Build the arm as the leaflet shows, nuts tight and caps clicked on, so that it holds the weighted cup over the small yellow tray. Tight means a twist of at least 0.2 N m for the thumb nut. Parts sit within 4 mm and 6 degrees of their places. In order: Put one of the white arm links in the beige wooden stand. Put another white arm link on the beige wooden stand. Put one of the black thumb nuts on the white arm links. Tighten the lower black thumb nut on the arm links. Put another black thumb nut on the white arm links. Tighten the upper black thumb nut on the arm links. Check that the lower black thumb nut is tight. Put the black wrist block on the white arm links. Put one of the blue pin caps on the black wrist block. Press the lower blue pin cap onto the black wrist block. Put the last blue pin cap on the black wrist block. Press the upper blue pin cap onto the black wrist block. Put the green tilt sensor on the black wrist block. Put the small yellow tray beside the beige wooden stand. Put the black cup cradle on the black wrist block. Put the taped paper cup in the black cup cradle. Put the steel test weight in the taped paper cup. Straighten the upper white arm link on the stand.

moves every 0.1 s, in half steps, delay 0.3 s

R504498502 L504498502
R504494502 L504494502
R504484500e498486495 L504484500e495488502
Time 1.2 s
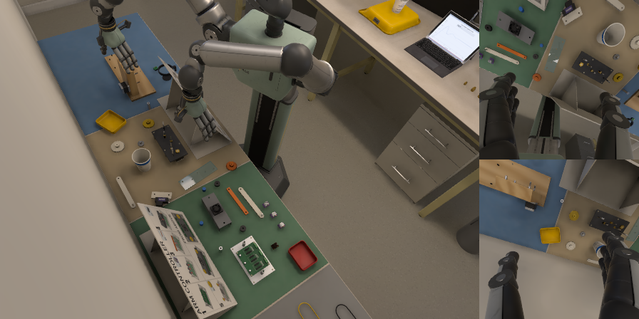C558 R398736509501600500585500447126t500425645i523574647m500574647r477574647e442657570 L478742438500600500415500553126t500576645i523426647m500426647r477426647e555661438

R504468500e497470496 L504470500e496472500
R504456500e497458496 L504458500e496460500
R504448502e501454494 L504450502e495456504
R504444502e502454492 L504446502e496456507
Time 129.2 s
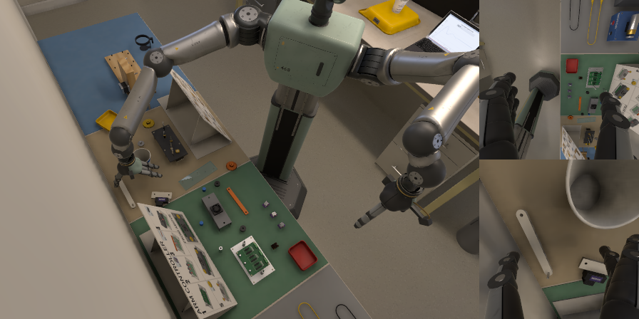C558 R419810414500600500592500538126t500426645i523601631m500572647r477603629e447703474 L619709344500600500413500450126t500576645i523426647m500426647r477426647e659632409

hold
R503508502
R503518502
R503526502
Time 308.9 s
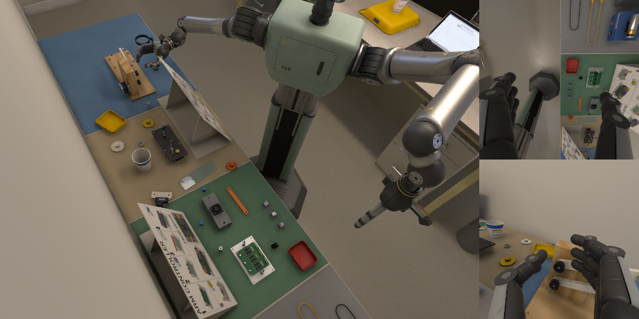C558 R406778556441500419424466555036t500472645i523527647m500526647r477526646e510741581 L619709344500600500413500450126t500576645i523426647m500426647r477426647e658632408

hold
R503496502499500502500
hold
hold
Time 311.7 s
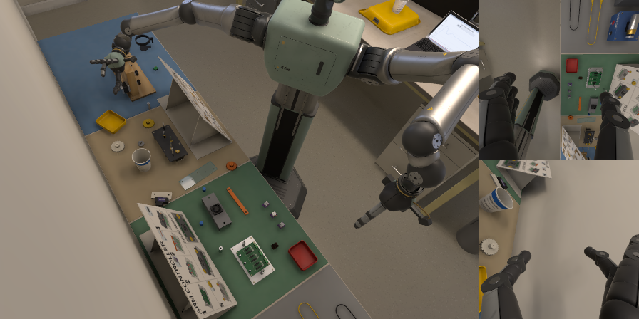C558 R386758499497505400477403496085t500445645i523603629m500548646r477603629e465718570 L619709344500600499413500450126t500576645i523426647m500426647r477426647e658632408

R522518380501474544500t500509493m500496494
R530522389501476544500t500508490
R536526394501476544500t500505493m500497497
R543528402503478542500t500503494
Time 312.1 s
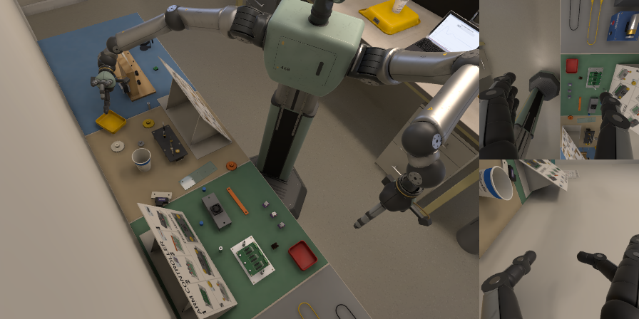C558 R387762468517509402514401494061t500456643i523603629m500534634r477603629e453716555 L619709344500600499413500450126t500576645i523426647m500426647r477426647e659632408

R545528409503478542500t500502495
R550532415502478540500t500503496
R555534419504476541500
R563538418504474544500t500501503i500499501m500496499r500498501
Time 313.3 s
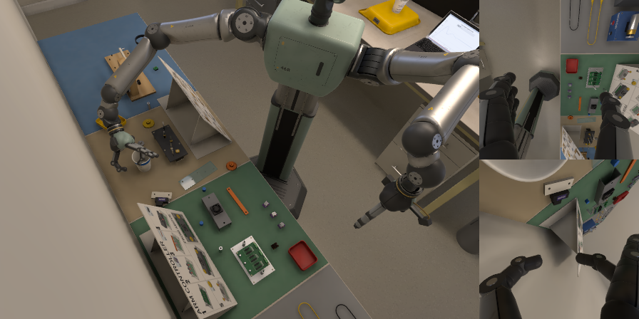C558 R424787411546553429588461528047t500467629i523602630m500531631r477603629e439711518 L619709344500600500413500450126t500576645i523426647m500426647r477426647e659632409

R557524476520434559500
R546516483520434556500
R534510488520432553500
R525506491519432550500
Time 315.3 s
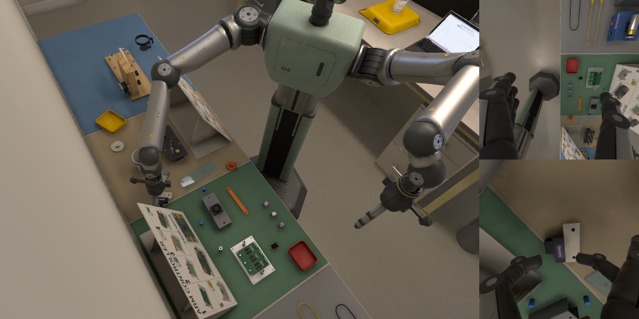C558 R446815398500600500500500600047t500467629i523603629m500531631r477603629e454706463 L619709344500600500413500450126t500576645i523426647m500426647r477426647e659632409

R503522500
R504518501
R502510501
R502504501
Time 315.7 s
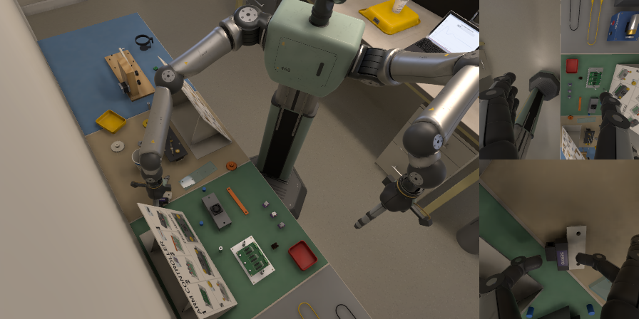C558 R446820397500600500499500600047t500467629i523603629m500531631r477603629e457709460 L619709344500600500413500450126t500576645i523426647m500426647r477426647e659632409

hold
hold
hold
hold
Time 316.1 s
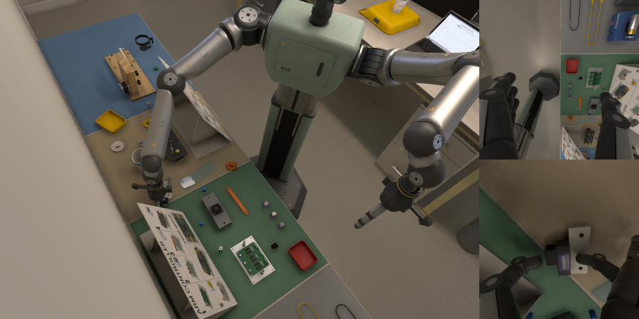C558 R446823396500600500499500600047t500467629i523603629m500531631r477603629e459711459 L619709344500600500413500450126t500576645i523426647m500426647r477426647e659632409

hold
R499496504
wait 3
R500500503
R500502503
R502504504
R502504504
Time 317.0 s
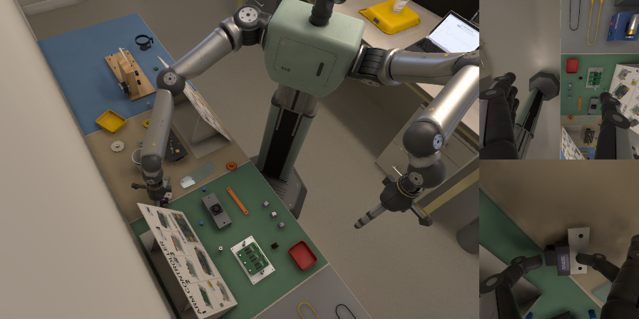C558 R446823396500600500499500600047t500467629i523603629m500531631r477603629e459711459 L619709344500600500413500450126t500576645i523426647m500426647r477426647e659632409

R502506504
R502506504
R503506502
R502508501
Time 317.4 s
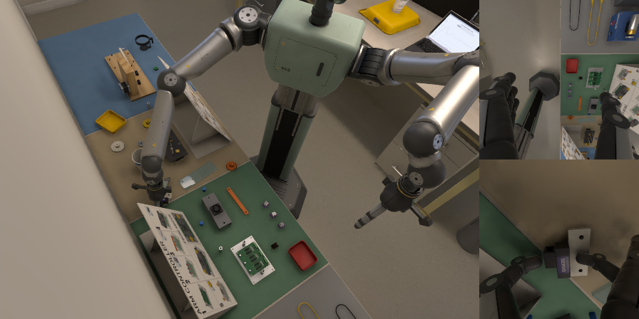C558 R446824396500600500499500600047t500467629i523603629m500531630r477603629e459712459 L619709344500600500413500450126t500576645i523426647m500426647r477426647e659632409

R500498503
R500496503m500501503
hold
hold
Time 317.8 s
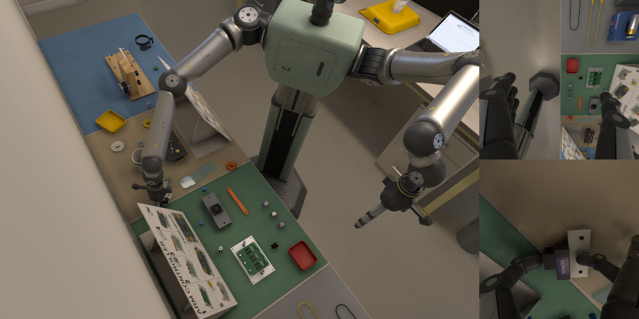C558 R446824397500600501499499600047t500467629i523603629m500531629r477603629e460712458 L619709344500600499413499450126t500576645i523426647m500426647r477426647e659632409

hold
hold
Rt500502500m500497500
Rt500504500m500495500
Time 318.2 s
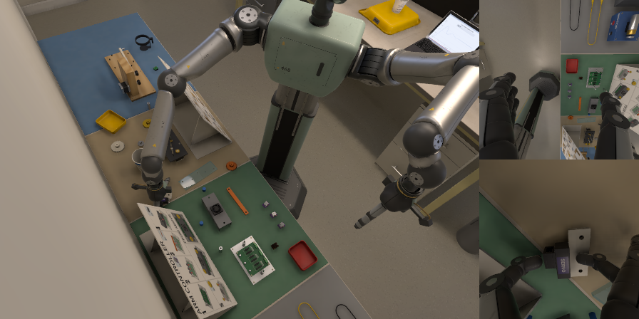C558 R446824397500600500499500600047t500467629i523603629m500532630r477603629e460712458 L619709344500600500413500450126t500576645i523426647m500426647r477426647e659632409

hold
Rt500505500m500495500
Rt500506500m500495500
Rt500501500
Rt500499500m500496501
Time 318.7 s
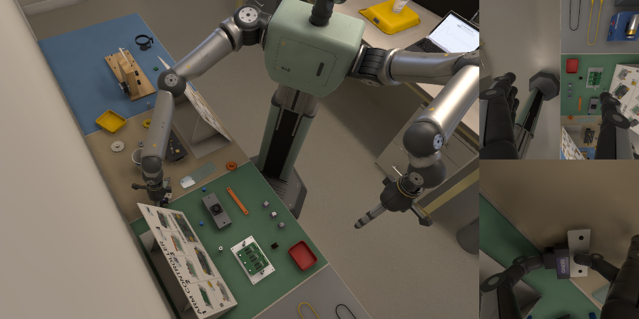C558 R446824397500600500499500600040t500470629i523603629m500528630r477603629e460712458 L619709344500600500413500450126t500576645i523426647m500426647r477426647e659632409

Rm500496501
Rt500502499i500499501m500497499r500499501
Rt500509497i500495504m500489495r500496504
Rt500515494i500494505m500482490r500494505
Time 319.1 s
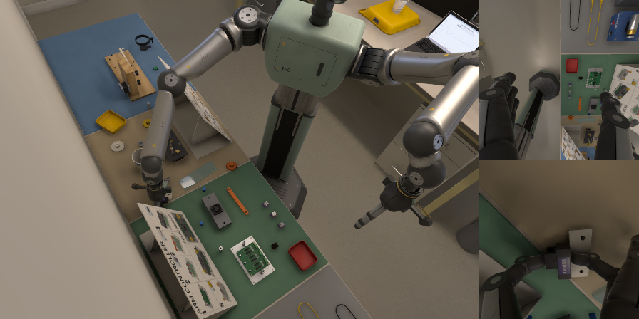C558 R446824397500600500499500600035t500472629i523603629m500524630r477603629e459712458 L619709344500600500413500450126t500576645i523426647m500426647r477426647e659632409

Rt500515493i500494505m500480489r500494505
Rt500515494i500494505m500479489r500494505
Ri500494505r500494505
Ri500493505r500493505
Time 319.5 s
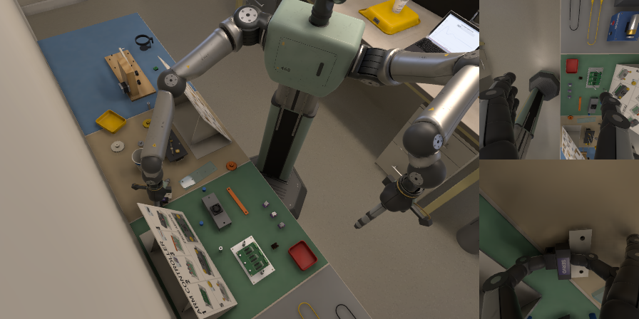C558 R446824397500600500499500600030t500474628i523598633m500521629r477598633e460712458 L619709344500600500413500450126t500576645i523426647m500426647r477426647e659632409

Ri500493504m500478489
hold
R503490502i500494504r500495503
R502474504i500493504m500478488r500494504
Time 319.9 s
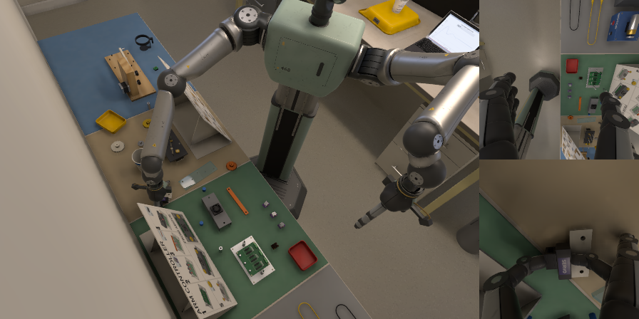C558 R446824397500600500499500600030t500474628i523591638m500522629r477591638e459712459 L619709344500600500413500450126t500576645i523426647m500426647r477426647e659632409

R497454508498500499500
R493436512498504496500
R484430521494518488500i500496502
R470430532488540473500
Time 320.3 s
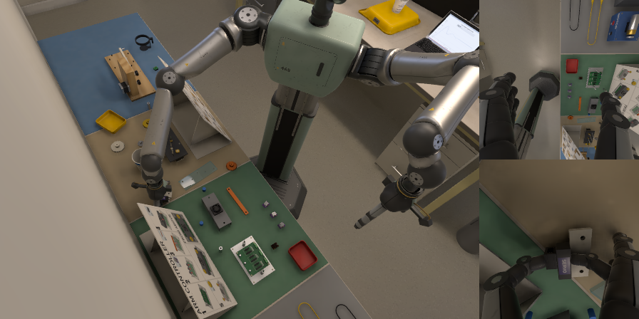C558 R446821397500600500499500600030t500474629i523585642m500522630r477587641e458710459 L619709344500600500413500450126t500576645i523426647m500426647r477426647e659632409

R457432543484556462500
R451432548482562458500
R447432553481558460500
R444430560481554463500
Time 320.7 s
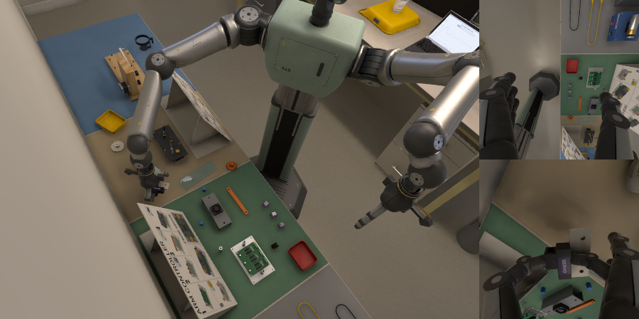C558 R441806401512599492520505598030t500474629i523580644m500522630r477585643e449703471 L619709344500600500413499450126t500576645i523426647m500426647r477426647e659632409

R450436558482542471500
R463448548485528481500
R480468530491514488500
R495486514
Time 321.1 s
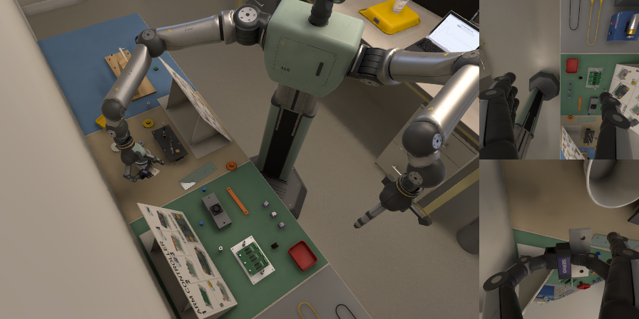C558 R429791412531590470560506580030t500474629i523580645m500522630r477585643e439701495 L619709344500600500413500450126t500576645i523426647m500426647r477426647e659632409

R502496501500502500500
hold
R503498502500500500500
R502496504
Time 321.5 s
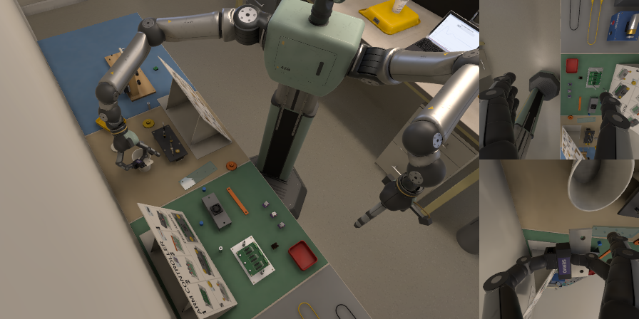C558 R425786418534586462568506573030t500474629i523580645m500522630r477585643e437699507 L619709345500600499413500450126t500576645i523426647m500426647r477426647e659632409

B500500499
B496499490
B490497473
B484495455
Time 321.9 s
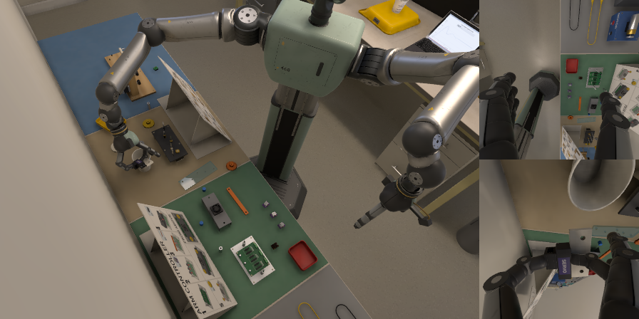C558 R425786417534586462568506573030t500474629i523580645m500522630r477585643e437699508 L619709344500600500413500450126t500576645i523426647m500426647r477426647e659632409

B480494444
B477493440
B478494443
B482495453
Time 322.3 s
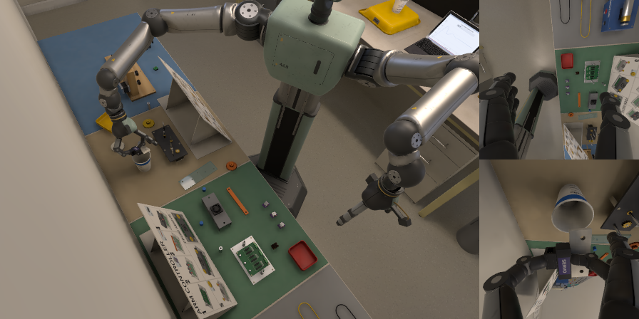C558 R418786437530586459575506566030t500474629i523580645m500522630r477585643e438699523 L604710346499600500409499459126t500576645i523426647m500426647r477426647e652632407

B489497468
B496499487
hold
hold
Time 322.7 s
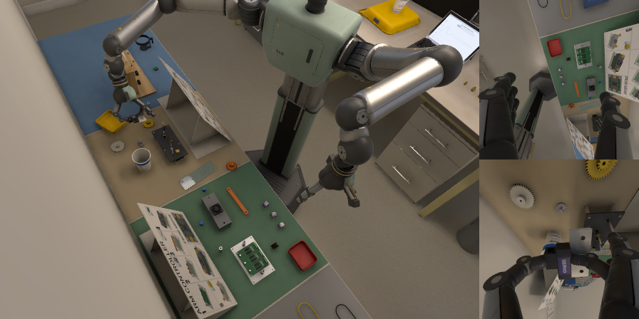C558 R410786473524586454584506555030t500474629i523580645m500522630r477585643e443699556 L580708356500600499404500473126t500576645i523426647m500426647r477426647e635632407

hold
hold
hold
hold
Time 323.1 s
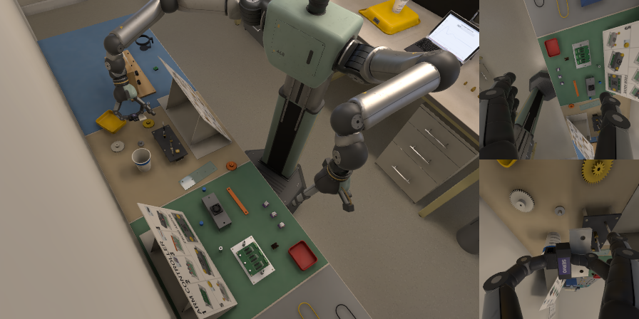C558 R410786475523586454585506553030t500474629i523580645m500522630r477585643e445699560 L577710354500600500403500475126t500576645i523426647m500426647r477426647e633632406

hold
hold
hold
R473460493488514488500
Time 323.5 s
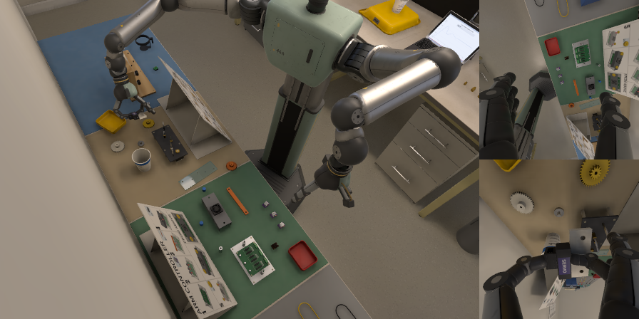C558 R410786477523586454585506553030t500474629i523580645m500522630r477585643e445699561 L577709356500600499403499475126t500576645i523426647m500426647r477426647e633632407

R441422491475528477500
R432406498469534470500
R440406508466536467500
R460414529461536462500
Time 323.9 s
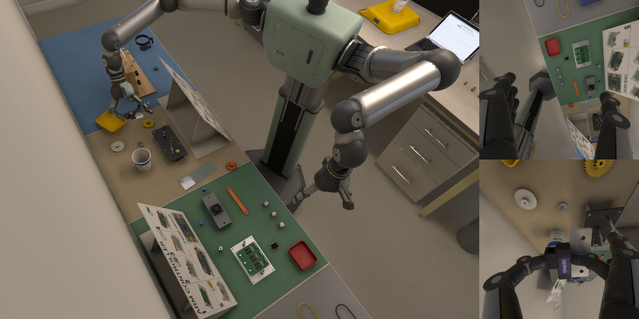C558 R405780475524582447589504546030t500474629i523580645m500522630r477585643e444699560 L577709355500600500403500475126t500576645i523426647m500426647r477426647e633632407

R478424549460536462500
R491442559465528468500e529498592
R499462560475518481500
R506478554481512488500
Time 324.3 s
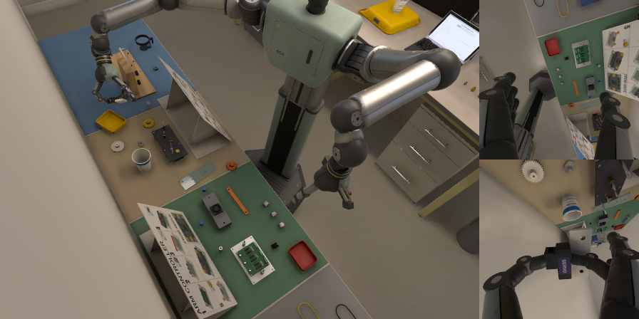C558 R393761478525558422597488522030t500474629i523580645m500522630r477585643e445698562 L577709355500600500403500475126t500576645i523426647m500426647r477426647e633632407

R504484549482510491500
R502486548482510491500
R500490548484510491500
R502494548483510493500
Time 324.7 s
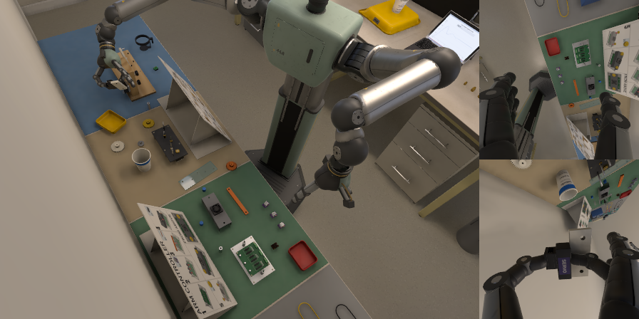C558 R392753490521540411596476512030t500474629i523580645m500522630r477585643e451697580 L578709356500600500403499475126t500576645i523426647m500426647r477426647e633632407

R504496549483508495500
R505496550485508494500
R503498551485510494500
R501502565483512495500
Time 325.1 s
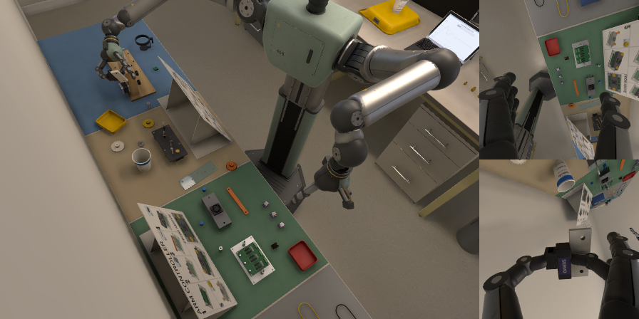C558 R391752498517529406596472508030t500474629i523580645m500522630r477585643e455694588 L577709355500600500403500475126t500576645i523426647m500426647r477426647e633632407

R502506583480516496500
R503510598479518498500
R502514605478520500500
R503522614480524502500e548600514
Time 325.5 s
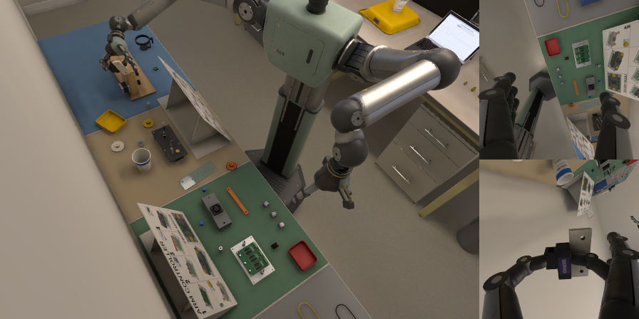C558 R391751513510517402595468504030t500474628i523580645m500522630r477585643e456700589 L577709355500600500403500475126t500576645i523426647m500426647r477426647e633632407

R502528616485530505500e555572529
R501532617488534508500e556550536
R499538617492534510500e561544536
R500542615495534511500e555544525
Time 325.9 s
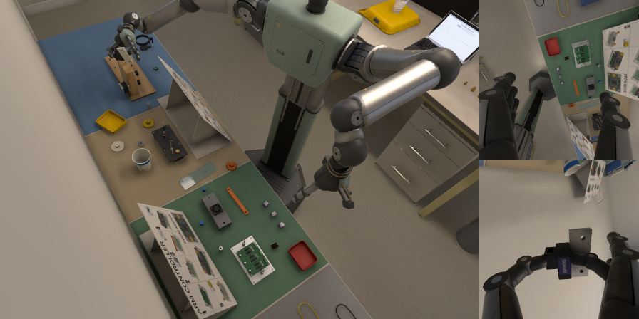C558 R390755536493504400595468493030t500474628i523580645m500522630r477585643e464718591 L577709355500600500403500475126t500576645i523426647m500426647r477426647e633632407

R499550612499538513500
R498556605501542513500
R496558594504542512500
R495560585506542511500
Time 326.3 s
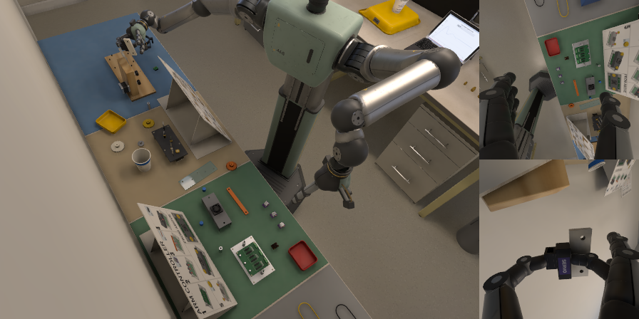C558 R390763561469498405592475470030t500474628i523580645m500522630r477585643e476728599 L578709355500600500403499475126t500576645i523426647m500426647r477426647e633632406

R493560575508536512500
R490566572511534511500
R481576566517546511500
R473574554519550512500i500498500m500477487r500501499
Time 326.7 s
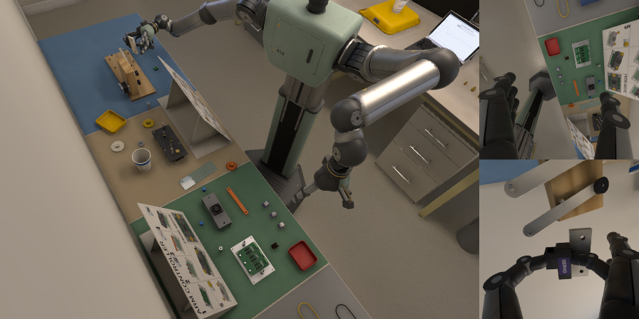C558 R388776582442498419581484443030t500474629i523580645m500522630r477585643e483737598 L577709355500600500403500475126t500576645i523426647m500426647r477426647e633632407

R467546521514534508500e500518478
R467518495e494502489
R482504492502504501500t500514494r500498501
hold
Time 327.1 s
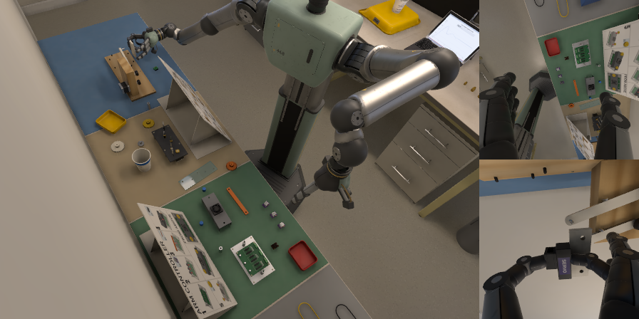C558 R384790594422500437563497422030t500474629i523579645m500522630r477585643e485746591 L577709355500600500403500475126t500576645i523426647m500426647r477426647e632632406

hold
Rr500497501
R503498499500502500500
hold
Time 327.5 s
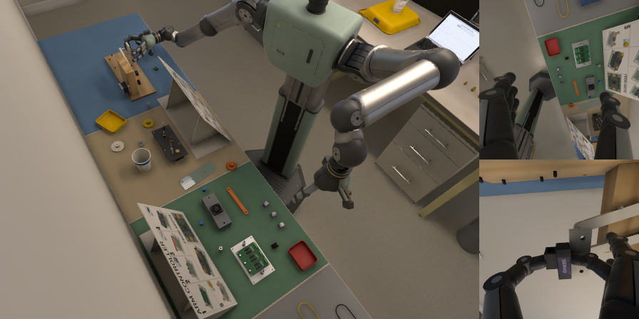C558 R379793593418500442558500418030t500474629i523578645m500522630r477584643e484746589 L577709355500600500403500475126t500576645i523426647m500426647r477426647e633632407

R500498496r500497501
R497498492
R496498488498500499500
R496498488
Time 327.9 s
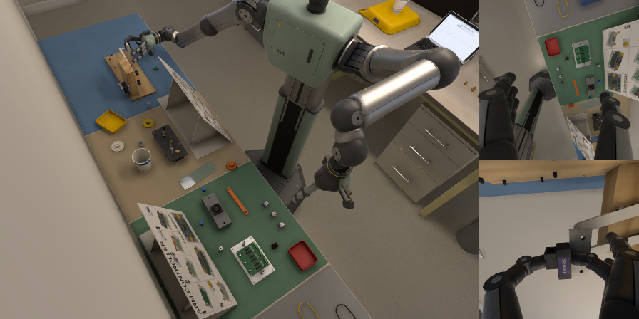C558 R379793593418500443557500418030t500474629i523578645m500522630r477581644e485746589 L577709355500600500403500475126t500576645i523426647m500426647r477426647e633632407

R497496492497502501500
hold
R503498499500500500500
hold
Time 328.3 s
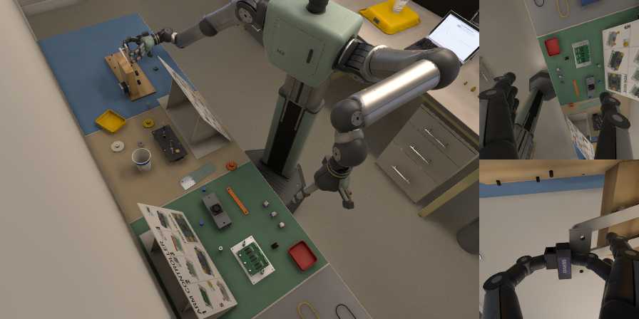C558 R377793591418500443557499418030t500474629i523578645m500522630r477579645e484746589 L577709355500600500403500475126t500576645i523426647m500426647r477426647e633632407

hold
hold
R501498498500498500500
R499498497
R499498497
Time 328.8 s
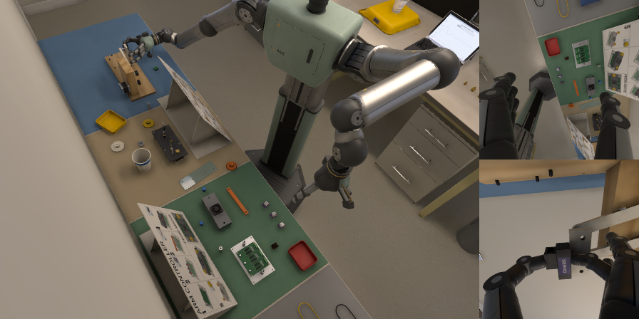C558 R377793590417500444556499417030t500474629i523578645m500522630r477579645e484746588 L577709355500600500403500475126t500576645i523426647m500426647r477426647e633632406

R499498497
R498496499
R496496498
R495496496
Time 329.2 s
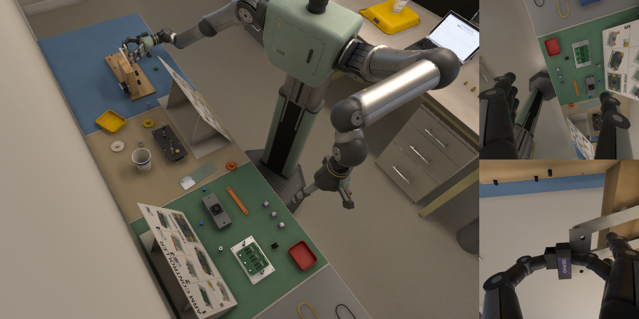C558 R377793590418500443557499418030t500474629i523578645m500522630r477579645e483747588 L577709355500600500403500475126t500576645i523426647m500426647r477426647e633632406

R494498493
R492498492
R494496493
R496496494
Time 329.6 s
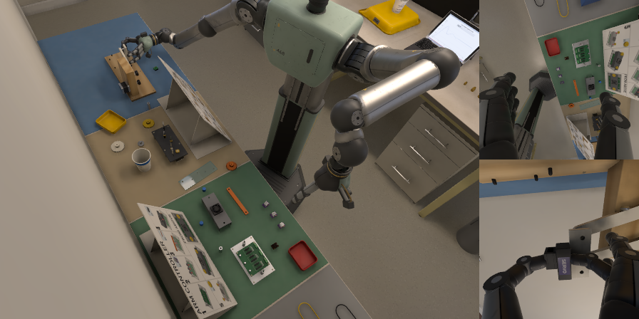C558 R376793589418500443557499418030t500474629i523578645m500522630r477579645e483746587 L577709355500600500403500475126t500576645i523426647m500426647r477426647e633632407

R496498494
R496498494
R496498494
hold
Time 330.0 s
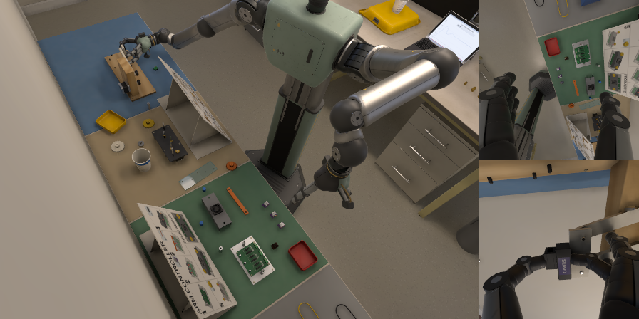C558 R374793588418500443557499418030t500474629i523578645m500522630r477579645e482746587 L577709355500600500403500475126t500576645i523426647m500426647r477426647e633632406

R503498499
hold
hold
hold
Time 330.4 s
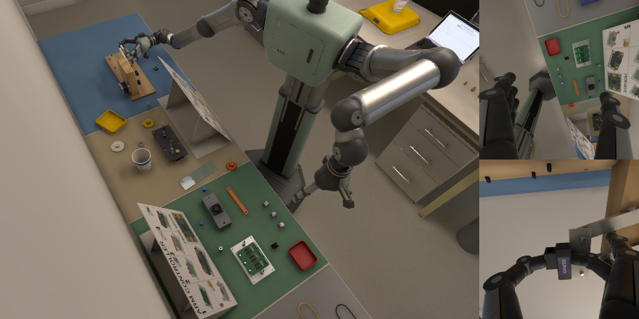C558 R373793588418500442558499418030t500474629i523578645m500522630r477579644e481746586 L577709355500600500403500475126t500576645i523426647m500426647r477426647e632632406

hold
hold
R503496499500500500500
hold
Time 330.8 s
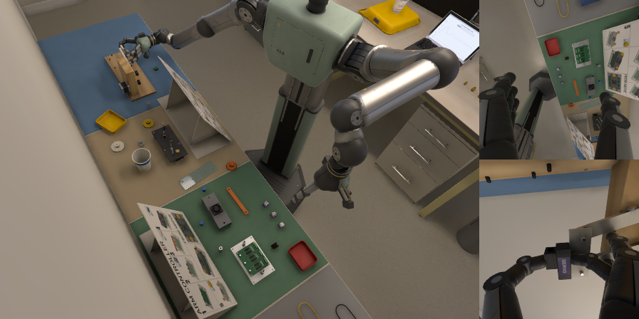C558 R373793588418500442558499418030t500474629i523578645m500522630r477579644e481746586 L577709355500600500403500475126t500576645i523426647m500426647r477426647e632632406

hold
hold
Rt500510496m500482490
R503498499t500504499m500493498
R501498498502502501500t500499500m500500501r500501500
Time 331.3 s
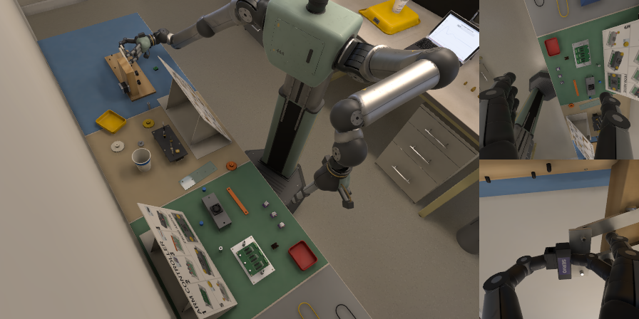C558 R373793588419500442558498419030t500474629i523578645m500522630r477579644e481746586 L577709355500600500403500475126t500576645i523426647m500426647r477426647e633632406

Rm500501500r500501500
Rm500500499r500499500
R499500497m500499499r500499500
R497500497i500503499r500503498
R495498496t500502500
